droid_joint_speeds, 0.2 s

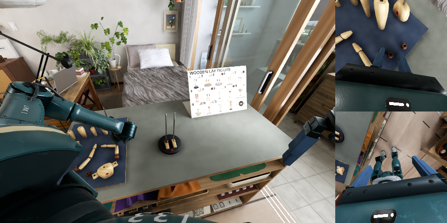R joints 95 37 -60 121 -69 115 -90, 326 -133 363, 0 0 -100, 0 -100 0, 110. L joints 80 72 -124 107 -148 78 138, 371 514 27, 18 67 -72, 97 -25 1, 34. Torso joints 490. Base. Head 31 38. Camera 103 45 570, 67 41 -62, 52 -86 0

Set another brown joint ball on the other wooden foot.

[0.00, 0.00, 0.00, 0.00, 0.00, 0.00, 0.00, 0.00, 0.00, 0.00, 0.00, 0.00, 0.00, 0.00, 0.00, 0.87, 0.000, 0.000, 0.000, 0.00, 0.00, 0.00]
